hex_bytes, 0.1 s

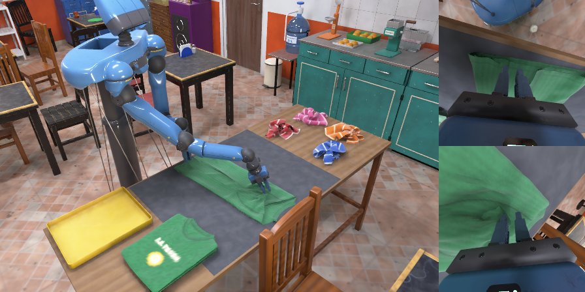R 202 1135 1278, 44 89 -12, 90 -44 3, 18. L -226 1146 1576, 9 98 -16, 72 5 69, 17. Base. Camera 1981, -2 56 83, 100 3 0

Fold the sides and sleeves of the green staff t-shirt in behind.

7F88277B8800800800BF07E781579F7D37C580BC00800800800
